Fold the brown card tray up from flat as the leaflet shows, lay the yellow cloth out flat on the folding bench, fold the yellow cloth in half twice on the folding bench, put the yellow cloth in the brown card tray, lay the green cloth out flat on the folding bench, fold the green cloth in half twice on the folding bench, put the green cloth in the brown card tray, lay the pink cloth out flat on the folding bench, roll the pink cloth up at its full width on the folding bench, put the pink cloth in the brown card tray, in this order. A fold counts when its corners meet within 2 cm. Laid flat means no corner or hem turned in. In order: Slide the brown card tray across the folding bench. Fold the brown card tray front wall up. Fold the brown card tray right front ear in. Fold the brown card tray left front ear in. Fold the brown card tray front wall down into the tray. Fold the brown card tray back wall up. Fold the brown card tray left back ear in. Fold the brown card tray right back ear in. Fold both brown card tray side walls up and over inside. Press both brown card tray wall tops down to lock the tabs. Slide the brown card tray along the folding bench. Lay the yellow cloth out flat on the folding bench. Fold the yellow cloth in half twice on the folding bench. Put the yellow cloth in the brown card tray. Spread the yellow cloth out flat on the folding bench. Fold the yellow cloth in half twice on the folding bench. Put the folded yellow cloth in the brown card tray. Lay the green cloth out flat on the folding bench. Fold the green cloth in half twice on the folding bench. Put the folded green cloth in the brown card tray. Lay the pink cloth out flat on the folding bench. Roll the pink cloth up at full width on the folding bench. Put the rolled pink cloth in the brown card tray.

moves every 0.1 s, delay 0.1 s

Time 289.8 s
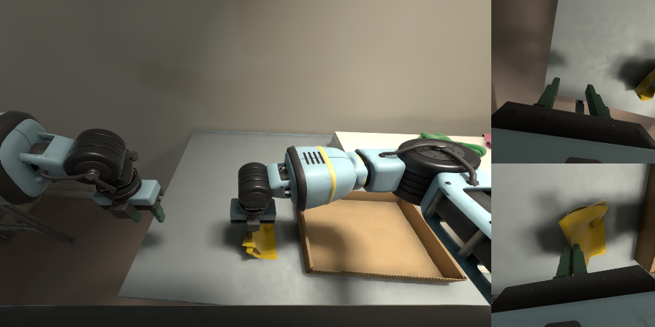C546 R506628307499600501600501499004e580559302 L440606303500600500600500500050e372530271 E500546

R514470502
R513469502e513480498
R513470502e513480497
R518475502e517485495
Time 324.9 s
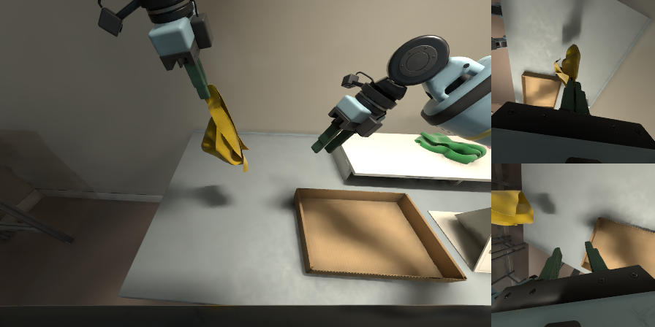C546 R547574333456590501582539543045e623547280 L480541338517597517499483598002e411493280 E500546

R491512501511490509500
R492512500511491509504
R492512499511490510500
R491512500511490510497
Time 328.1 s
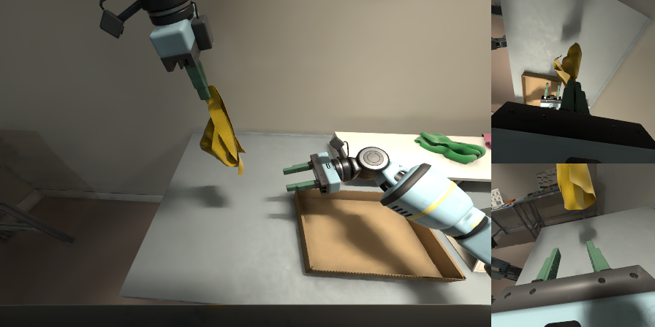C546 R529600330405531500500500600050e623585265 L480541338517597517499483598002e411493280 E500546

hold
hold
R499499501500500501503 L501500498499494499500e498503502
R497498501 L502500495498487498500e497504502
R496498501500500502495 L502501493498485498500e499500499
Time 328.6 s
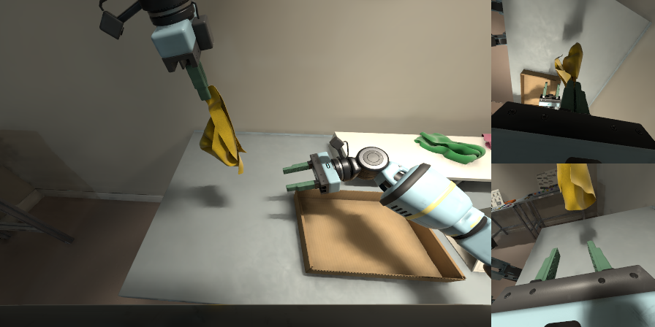C546 R528600331405530500500500600053e622585265 L480542338517597517492484598002e411494280 E500546

R496497501500500502494 L502500493498485499500e500497497
R496497501 L502499494498485498500e499499499
R496498501500500501500 L502500494498485498500e498502501
R496500501500500502500 L501501494498485498500e499501500
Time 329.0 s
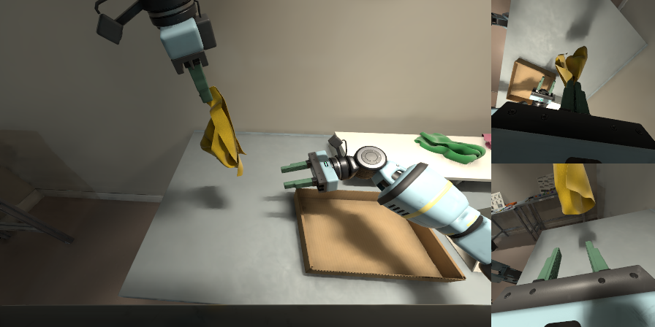C546 R527599331404528501501500600047e621586266 L481541335516597518469487594002e410493280 E500546

R496498501500500502500 L502499494498485498500e499500499
R496497500 L502499494498485498500e500499499
R496497500500500501503 L501500494498485498500e499500500
R496498501500500502500 L501500494498485498500e500499499
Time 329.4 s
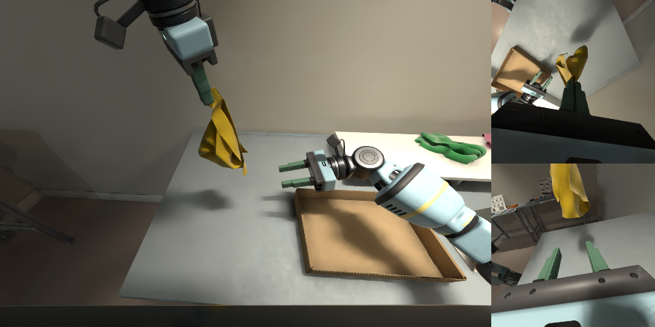C546 R525597331403526500500500600048e621587266 L482541332514597519448491585002e410493279 E500546

R497498502500500502494 L502500494498485498500e500500500
R497498502500500502500 L502500494498485499500e501500500
R496497502500500502495 L502500494498485499500e501500501
R496498502 L502500494498485498500
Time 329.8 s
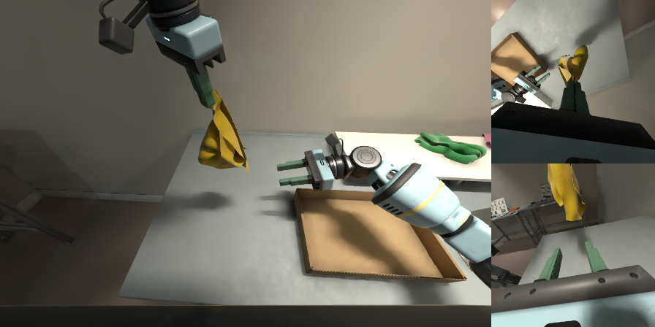C546 R523597332403523500500500600043e619587267 L482541329512597519429495571002e410493279 E500546

R497497502500500501500 L502499494498485498500e500500500
R496498501500500502500 L502501493498485498500e500501501
R496498501 L502501494498485498500e500501501
R496497502500500501500 L502500494498485498500e500499500
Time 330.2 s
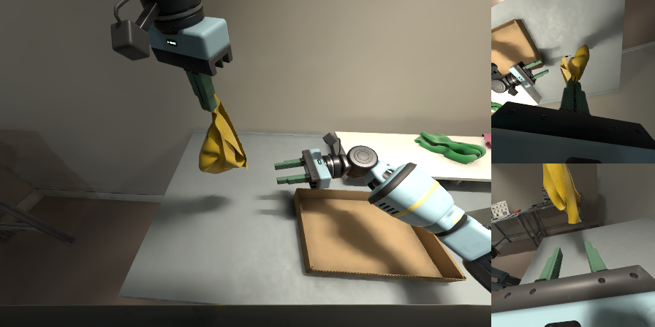C546 R522596333402521500500500600043e618589268 L483541326511598519415499552002e410493280 E500546

R496498502500500501503 L501501494498485498500e500501501
R496497501500500502500 L501500494498485498500
R497499500500500502494 L501501494498485498500e501502501
R497497501 L502499494498485498500e501500500
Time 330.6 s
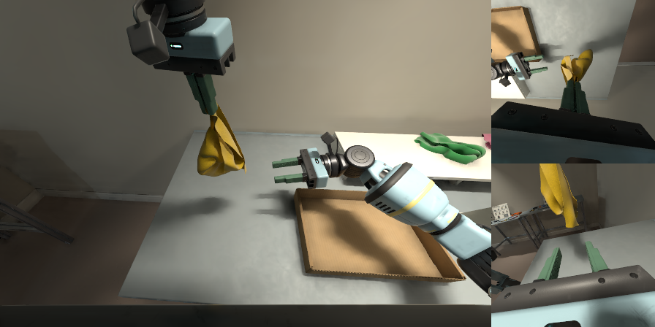C546 R520595333402519500500500600046e617589269 L484542324509598518405504531002e410493280 E500546

R497498501500500501500 L502500494498486499500e502497499
R498498501 L502499496499491499500
hold
L500501500500500500500
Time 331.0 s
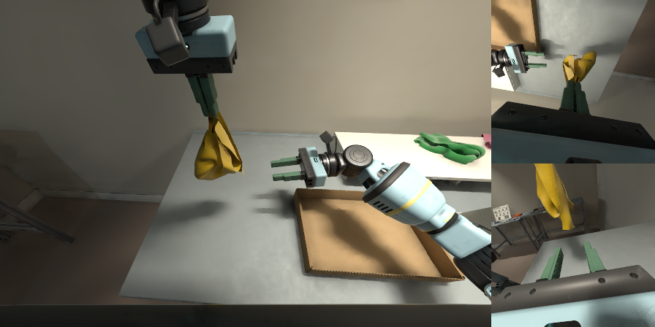C546 R519594334402517500500500600040e616590270 L485542322508598517401506515002e410493280 E500546

hold
hold
hold
hold
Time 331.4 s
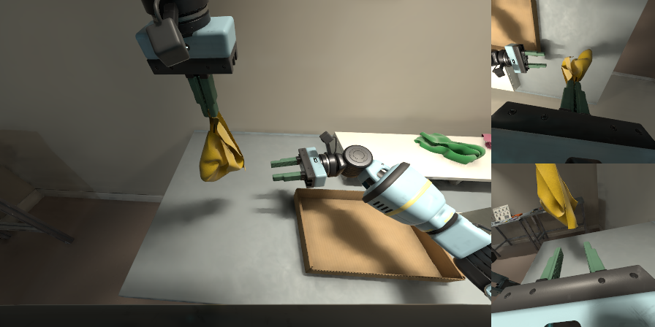C546 R519594334402517500500500600040e616590269 L485542322508598518401506515002e410493280 E500546

hold
hold
hold
hold
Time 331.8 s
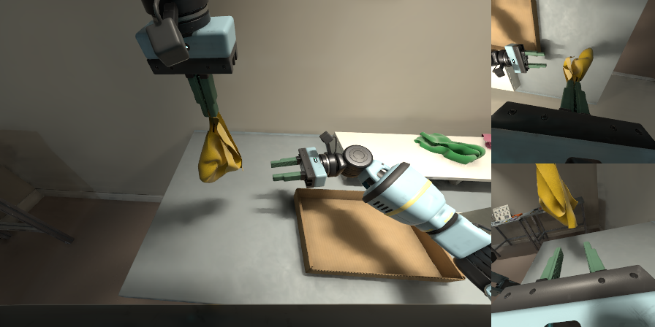C546 R519594334402517500500500600040e616590269 L485542322508598518401506515002e410493280 E500546

hold
hold
hold
hold
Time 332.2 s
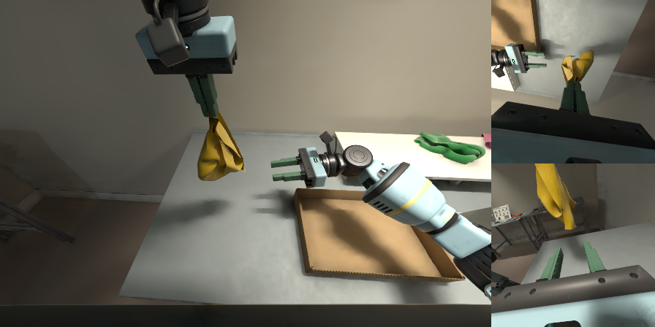C546 R519594334402517500500500600040e616590269 L485542322508598518401506515002e410493280 E500546

hold
hold
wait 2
R491492502500499501495
R482485505500498501490e491496515
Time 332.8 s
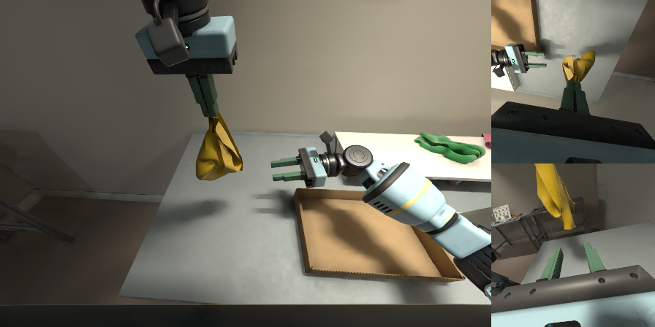C546 R519594334402517500500500600040e616590269 L485542322508598518401506515002e410493280 E500546

R479483506500498501500e488494518
R480483506500497501495e486495517
R481481507500497501500e485494517
R480483507500497501495e484495516
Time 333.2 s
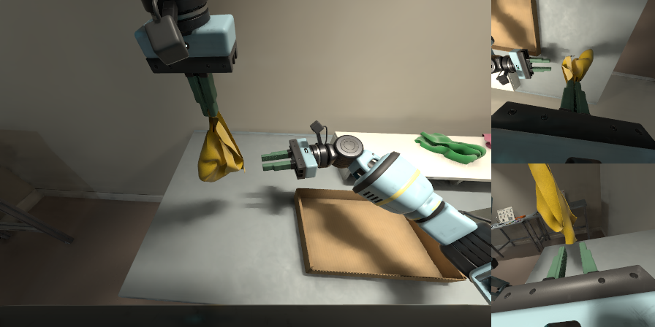C546 R511587336401516497497500600025e611588276 L485541321508598518401506515002e410493279 E500546

R480483507500497501500e484494516
R481485506500498501500
R482492503500499501500
R483498500
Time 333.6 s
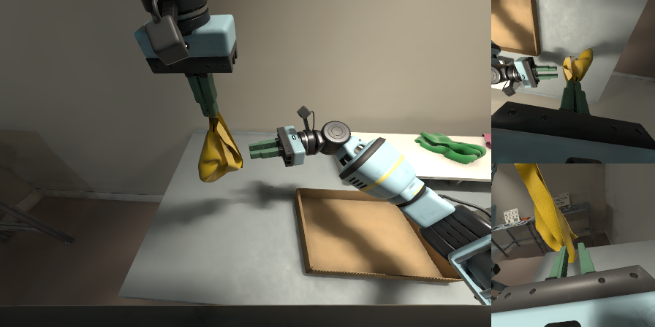C546 R502579339401514492492500600020e603585283 L485542321508598518401506515002e410493279 E500546

R484501498
R484500498
R483501498
R485501498
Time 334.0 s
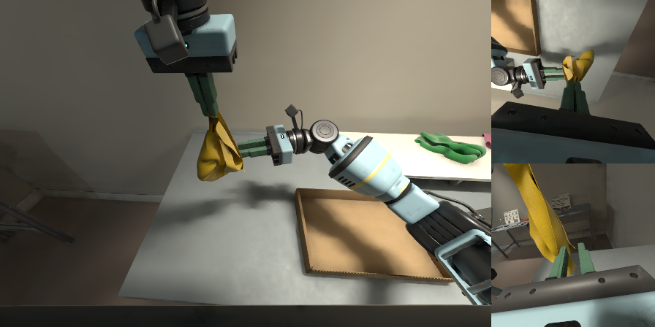C546 R494579339401514492492500600020e598586286 L485541321508598518401506515002e410493279 E500546

R491501499
hold
R500500500
R500500500500500500492
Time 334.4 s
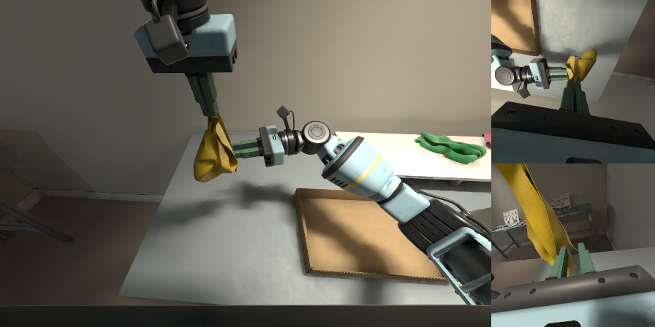C546 R490579338401514492492500600020e596586287 L485541321508598518401506515002e410493279 E500546

hold
hold
hold
R500500500500500500496
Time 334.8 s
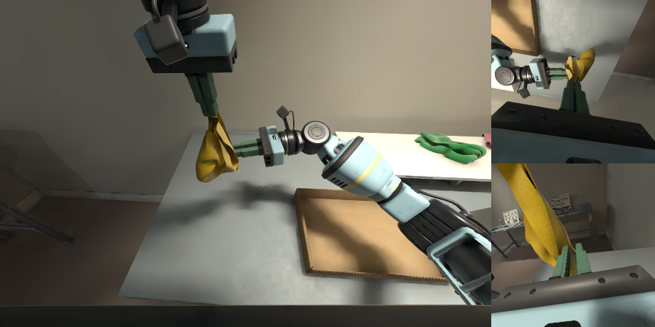C546 R490579338401514492492500600012e596586287 L485541321508598518401506515002e410493279 E500546

hold
hold
hold
R500500500500500500495
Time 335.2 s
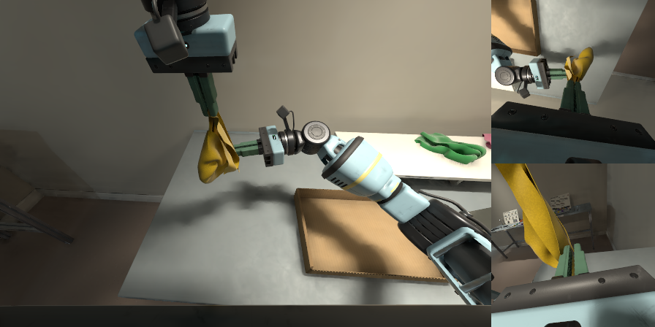C546 R490579338401514492492500600007e596586287 L485541321508598518401506515002e410493279 E500546

hold
hold
hold
hold
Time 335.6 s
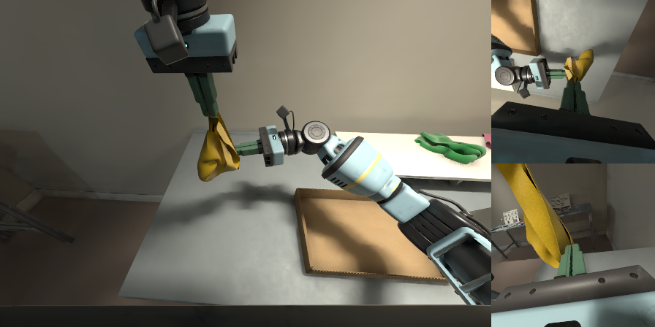C546 R490579338401514492492500600002e596586287 L485541321508598518401506515002e410493279 E500546

hold
hold
hold
hold
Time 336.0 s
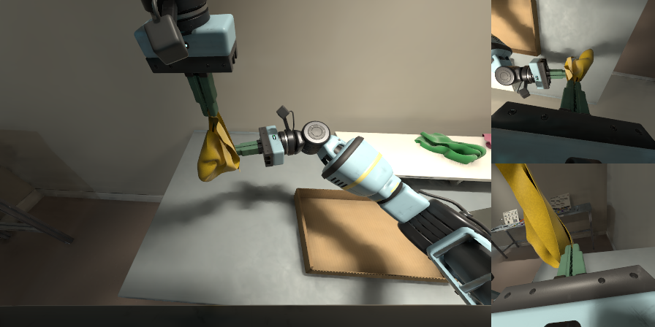C546 R490579338401514492492500600002e596586287 L485541321508598518401506515002e410493279 E500546

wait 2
L499499500500500500515
L499498500500500500525
L499498500
L499498500500500500521
